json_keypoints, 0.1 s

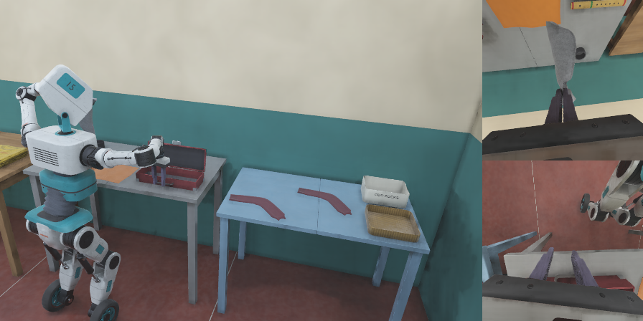R 304 -408 940, 0 0 -100, 0 100 0, 46. L 442 206 1293, 73 20 -66, -26 97 0, 4. Base. Camera -1152 -1518 1895, 84 35 -40, 40 -91 5
{"right": {"points": [303.4, -408.3, 1060.2, 303.5, -441.0, 940.2, 303.5, -375.5, 940.2]}, "left": {"points": [354.2, 181.8, 1371.6, 438.4, 217.5, 1292.9, 444.8, 193.9, 1292.8]}, "base": [0.0, 0.0, 0.000]}

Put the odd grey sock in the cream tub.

{"right": {"points": [303.3, -408.3, 1060.3, 303.3, -441.1, 940.4, 303.3, -375.6, 940.3]}, "left": {"points": [353.7, 181.7, 1371.7, 437.8, 218.1, 1293.1, 444.5, 193.1, 1293.0]}, "base": [-2.7, 0.0, -0.083]}
